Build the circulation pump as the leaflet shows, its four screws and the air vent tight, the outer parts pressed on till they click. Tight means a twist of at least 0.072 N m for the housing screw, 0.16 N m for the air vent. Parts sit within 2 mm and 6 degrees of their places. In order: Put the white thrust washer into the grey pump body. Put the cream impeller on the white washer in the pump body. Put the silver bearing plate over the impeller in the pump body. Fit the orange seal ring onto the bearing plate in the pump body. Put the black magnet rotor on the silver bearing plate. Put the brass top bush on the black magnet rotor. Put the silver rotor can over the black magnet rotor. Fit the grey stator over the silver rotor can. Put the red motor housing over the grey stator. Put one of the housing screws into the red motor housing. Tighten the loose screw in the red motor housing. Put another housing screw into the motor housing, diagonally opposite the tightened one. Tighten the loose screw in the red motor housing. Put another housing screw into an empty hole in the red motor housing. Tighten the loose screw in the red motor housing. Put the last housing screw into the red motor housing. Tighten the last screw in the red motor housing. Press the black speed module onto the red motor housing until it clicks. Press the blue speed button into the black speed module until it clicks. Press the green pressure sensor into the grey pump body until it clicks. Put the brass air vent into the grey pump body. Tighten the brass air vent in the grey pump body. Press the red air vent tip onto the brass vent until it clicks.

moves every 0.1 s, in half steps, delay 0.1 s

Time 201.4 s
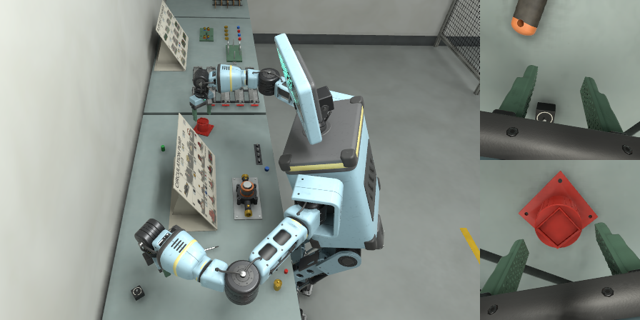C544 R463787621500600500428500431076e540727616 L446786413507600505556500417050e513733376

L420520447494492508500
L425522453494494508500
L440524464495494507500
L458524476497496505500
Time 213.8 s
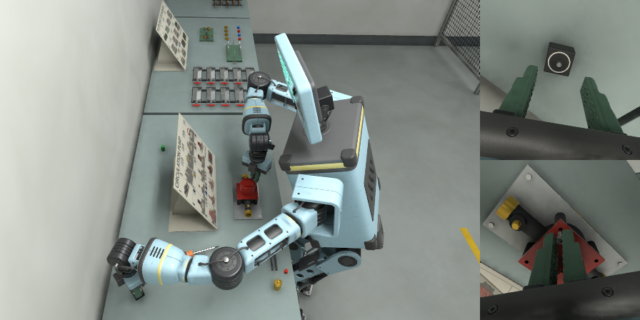C544 R528788519500600500588500452008e528720596 L425793400500600500562500421050e502735387

R499512498
R500508500
R501508502
R500508500
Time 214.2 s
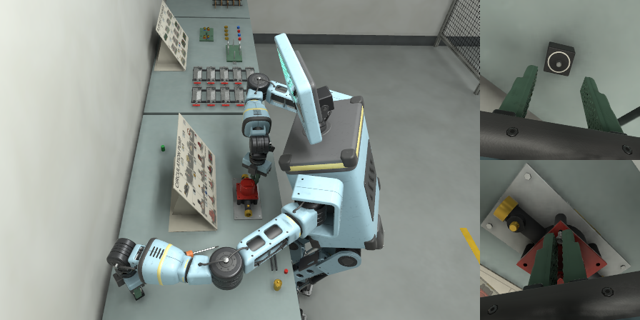C544 R528790519499600501588502452008e527721595 L425793400500600500562500421050e502735387

hold
R500502500
hold
hold
R500504500
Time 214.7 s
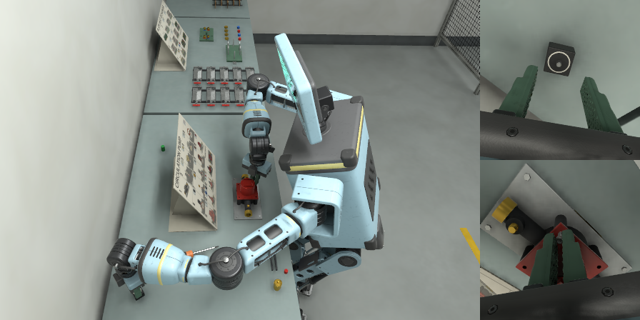C544 R528791519499600501588502452008e527722595 L425793400500600500562500421050e502735387

R500508500
R500510500
R500512500
hold
